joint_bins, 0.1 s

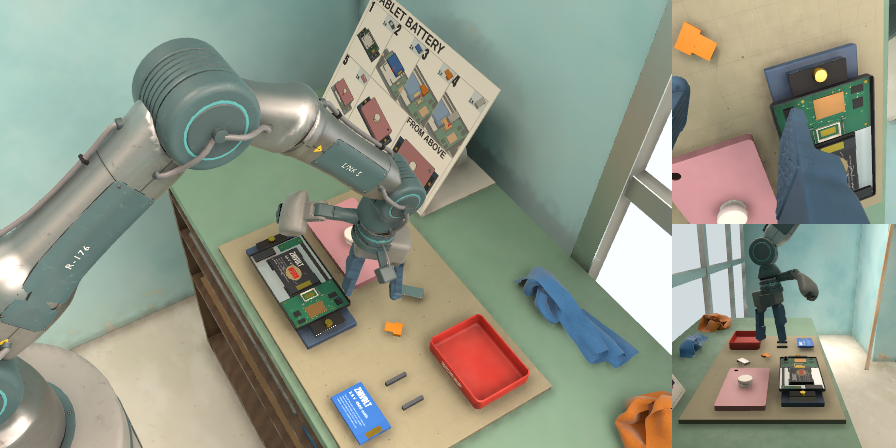R joints 21 50 92 10 50 -64, 563 -170 904, -13 19 -97, -58 78 22, 64. Torso joints 255. Base. Camera -26 -591 1885, 52 40 -75, 61 -80 -1

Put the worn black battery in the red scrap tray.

121 124 137 127 121 121 183 128 128 128 128
